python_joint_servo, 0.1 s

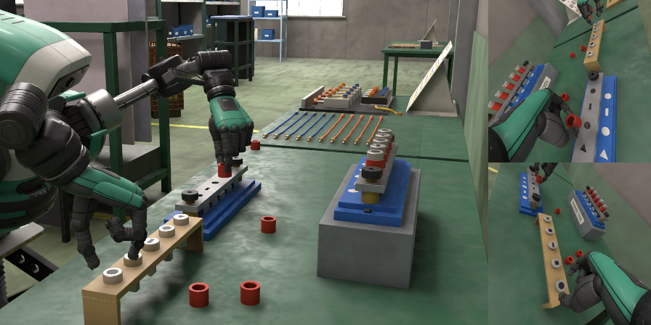R joints 137 76 -91 86 117 -85 -34, 558 -385 97, -1 0 -100, 66 75 -1, 23, tips 15 21 124, 15 73 125, 6 43 74, -10 40 66, -21 39 60. L joints 144 48 -100 103 112 -62 4, 560 76 99, 0 -1 -100, -62 79 -1, 12, tips 15 -28 124, 15 -65 125, 6 -44 63, -10 -41 57, -22 -41 52. Torso joints 78. Base. Camera 913 -1015 410, -26 93 -26, 96 28 0
right.servo_j([2.392, 1.334, -1.584, 1.498, 2.034, -1.476, -0.597])
right.gripper.move(0.023)
right.move_thumb(0.015, 0.021, 0.124)
right.move_index(0.015, 0.073, 0.125)
right.move_middle(0.006, 0.043, 0.074)
right.move_ring(-0.010, 0.040, 0.066)
right.move_little(-0.021, 0.039, 0.060)
left.servo_j([2.515, 0.835, -1.738, 1.798, 1.954, -1.083, 0.067])
left.gripper.move(0.012)
left.move_thumb(0.015, -0.028, 0.124)
left.move_index(0.015, -0.065, 0.125)
left.move_middle(0.006, -0.044, 0.063)
left.move_ring(-0.010, -0.041, 0.057)
left.move_little(-0.022, -0.041, 0.052)
torso.move(0.078)
base.move(0.000, 0.000, 0.000)

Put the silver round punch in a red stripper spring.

right.move_middle(0.006, 0.044, 0.074)
left.servo_j([2.524, 0.866, -1.729, 1.866, 1.947, -1.089, 0.111])
left.gripper.move(0.000)
left.move_thumb(0.017, -0.043, 0.120)
left.move_index(0.018, -0.050, 0.120)
left.move_little(-0.021, -0.041, 0.052)
